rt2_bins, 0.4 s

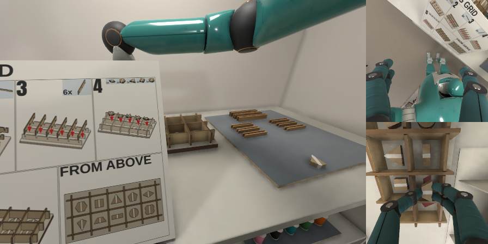R 533 -219 76, 0 0 -100, -85 53 0, 16, tips 0 -17 146, 12 16 146, -12 16 147. L 338 154 454, 0 0 -100, 0 -100 0, 126, tips 0 75 145, 12 -74 147, -12 -74 147. Base. Head -46 25. Camera 171 -66 263, 63 -65 -42, -72 -70 0

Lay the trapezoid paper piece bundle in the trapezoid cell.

0 127 129 124 128 128 125 253 128 127 129 128 128 128 128 128 129 128 128 128 128 128 128 0 128 128 128 128 128 128 128 128 128 128 128 128 128 128
